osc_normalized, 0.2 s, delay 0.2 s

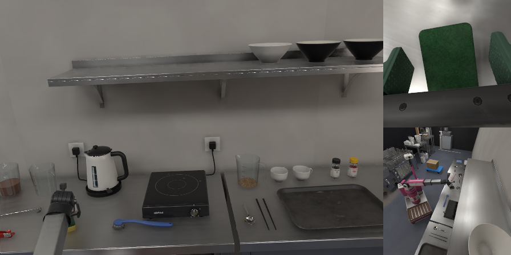R 446 756 46, 18 62 -77, 96 -28 0, 94. Camera 43 -448 804, 66 68 -32, 70 -71 -4

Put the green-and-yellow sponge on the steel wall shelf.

[-0.001, -0.001, -0.026, 0.000, 0.000, 0.000, -1.00]
